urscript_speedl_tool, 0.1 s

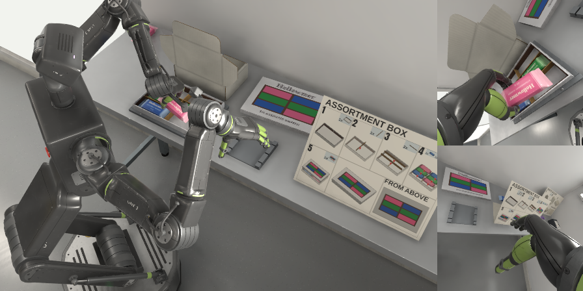R 27 1031 863, 0 100 0, 90 0 44, 96, tips 15 -12 123, 21 106 124, 4 106 125, -13 107 122, -28 104 102. L -210 1201 1218, -33 91 23, -57 -1 -82, 43, tips 15 -17 124, 23 -75 126, 6 -75 125, -10 -42 56, -22 -42 51. Base. Camera 1329, -3 76 64, 100 3 0

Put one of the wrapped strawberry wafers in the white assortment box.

speedl(in_tool([0.000, 0.000, 0.000, 0.00, 0.00, 0.00]), a=5) # right
rq_move(0) # right
set_thumb([0.000, 0.000, 0.000]) # right
set_index([0.000, 0.000, 0.000]) # right
set_middle([0.000, 0.000, 0.000]) # right
set_ring([0.000, 0.000, 0.000]) # right
set_little([0.000, 0.000, 0.000]) # right
speedl(in_tool([0.073, -0.028, 0.104, -0.02, 0.01, -0.05]), a=5) # left
rq_move(180) # left
set_thumb([0.000, 0.000, 0.000]) # left
set_index([0.000, 0.000, 0.000]) # left
set_middle([0.000, 0.000, 0.000]) # left
set_ring([0.000, 0.000, 0.000]) # left
set_little([0.000, 0.000, 0.000]) # left
set_base([0.000, 0.000, 0.00])
